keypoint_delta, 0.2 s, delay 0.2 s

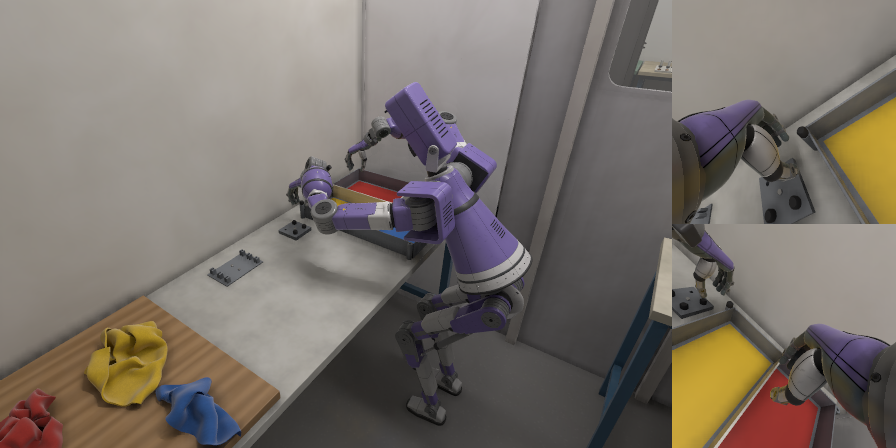R 74 768 1730, 0 100 0, -92 0 40, 39, tips 15 20 125, 21 74 126, 4 74 126, -13 75 122. L -168 853 1577, 0 100 0, 79 0 -61, 37, tips 15 -20 124, 21 -72 125, 4 -72 125, -13 -73 122. Base. Camera 1760, -1 52 85, 100 2 0

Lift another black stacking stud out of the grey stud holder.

R500500500496500502504500498t500500500i499500500m500500500r500499500 L490516421498501503505501497t500498500i500500500m500501500r500501500 B500500500
